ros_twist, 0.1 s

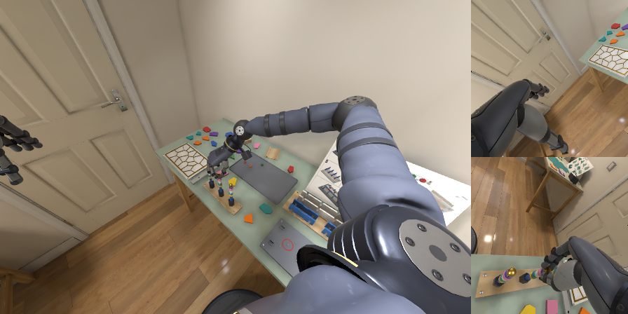R 522 -202 161, 0 0 -100, 28 96 0, 6, tips 15 35 125, 24 54 125, 7 57 126, -10 40 65, -21 40 59. L 549 217 438, 0 0 -100, -100 0 0, 96, tips 15 12 123, 21 -106 124, 4 -106 125, -13 -107 122, -28 -104 102. Base. Head -31 44. Camera 122 -42 669, 62 -37 -69, -51 -86 0

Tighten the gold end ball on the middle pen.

right_twist: {linear: {x: 0.000, y: 0.000, z: 0.000}, angular: {x: 0.05, y: -0.01, z: -0.93}}
right_gripper: {position: 0.000}
right_thumb: {thumb_x: 0.000, thumb_y: 0.000, thumb_z: 0.000}
right_index: {index_x: -0.002, index_y: -0.013, index_z: -0.005}
right_middle: {middle_x: -0.005, middle_y: -0.011, middle_z: -0.003}
right_ring: {ring_x: 0.000, ring_y: 0.000, ring_z: 0.000}
right_little: {little_x: 0.000, little_y: 0.000, little_z: 0.000}
left_twist: {linear: {x: 0.000, y: 0.000, z: 0.000}, angular: {x: 0.00, y: 0.00, z: 0.00}}
left_gripper: {position: 0.096}
left_thumb: {thumb_x: 0.000, thumb_y: 0.000, thumb_z: 0.000}
left_index: {index_x: 0.000, index_y: 0.000, index_z: 0.000}
left_middle: {middle_x: 0.000, middle_y: 0.000, middle_z: 0.000}
left_ring: {ring_x: 0.000, ring_y: 0.000, ring_z: 0.000}
left_little: {little_x: 0.000, little_y: 0.000, little_z: 0.000}
cmd_vel: {linear: {x: 0.000, y: 0.000}, angular: {z: 0.00}}
head: {pan: 0.00, tilt: 0.00}
